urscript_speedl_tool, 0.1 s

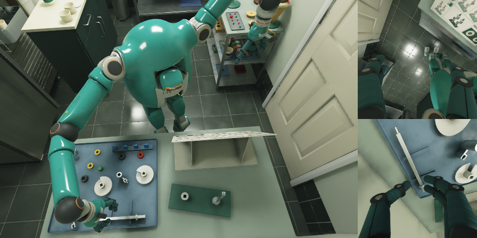R -298 813 50, 15 99 1, 26 -5 96, 26, tips 0 -22 145, 12 21 146, -12 21 146. L 305 579 684, 0 100 0, -84 0 -55, 126, tips 0 75 145, 12 -74 147, -12 -74 147. Base. Camera 939, -3 86 51, 100 3 0

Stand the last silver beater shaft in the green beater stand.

speedl(in_tool([-0.002, -0.010, 0.009, 0.02, 0.08, -0.17]), a=5) # right
rq_move(202) # right
set_thumb([0.000, 0.000, 0.000]) # right
set_index([0.000, 0.000, 0.000]) # right
set_middle([0.000, 0.000, 0.000]) # right
speedl(in_tool([0.000, 0.000, 0.000, 0.00, 0.00, 0.00]), a=5) # left
rq_move(0) # left
set_thumb([0.000, 0.000, 0.000]) # left
set_index([0.000, 0.000, 0.000]) # left
set_middle([0.000, 0.000, 0.000]) # left
set_base([0.000, 0.000, 0.00])
